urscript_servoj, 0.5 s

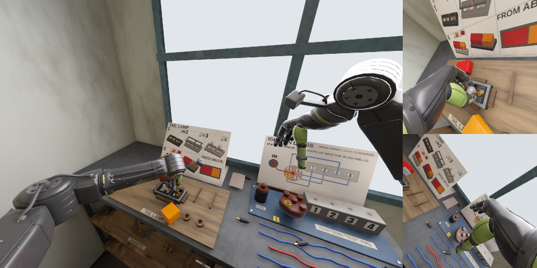R joints 89 49 -39 109 72 -115 45, 454 -263 344, 0 0 -100, 100 0 0, 96, tips 15 -12 123, 21 106 124, 4 106 125, -13 107 122, -28 104 102. L joints 87 25 -92 88 50 -84 87, 590 107 81, 0 0 -100, -93 -36 0, 16, tips 14 -32 124, 21 -62 126, 4 -63 125, -13 -57 121, -28 -59 109. Torso joints 353. Base. Camera 115 -2 556, 91 -1 -41, -1 -100 0
servoj([1.5502, 0.8576, -0.6799, 1.8991, 1.2548, -2.0152, 0.7791]) # right
rq_move(0) # right
set_thumb([0.015, -0.012, 0.123]) # right
set_index([0.021, 0.106, 0.124]) # right
set_middle([0.004, 0.106, 0.125]) # right
set_ring([-0.013, 0.107, 0.122]) # right
set_little([-0.028, 0.104, 0.102]) # right
servoj([1.5152, 0.4430, -1.5987, 1.5443, 0.8741, -1.4638, 1.5214]) # left
rq_move(212) # left
set_thumb([0.014, -0.032, 0.124]) # left
set_index([0.021, -0.062, 0.126]) # left
set_middle([0.004, -0.063, 0.125]) # left
set_ring([-0.013, -0.057, 0.121]) # left
set_little([-0.028, -0.059, 0.109]) # left
set_torso([0.353])
set_base([0.000, 0.000, 0.0000])

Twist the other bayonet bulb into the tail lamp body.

servoj([1.5498, 0.8574, -0.6801, 1.8982, 1.2545, -2.0147, 0.7785]) # right
servoj([1.4709, 0.4247, -1.6134, 1.5156, 0.8341, -1.4314, 1.5365]) # left
rq_move(251) # left
set_thumb([0.019, -0.056, 0.114]) # left
set_index([0.020, -0.044, 0.119]) # left
set_middle([0.005, -0.055, 0.122]) # left
set_base([0.000, 0.000, -0.0002])
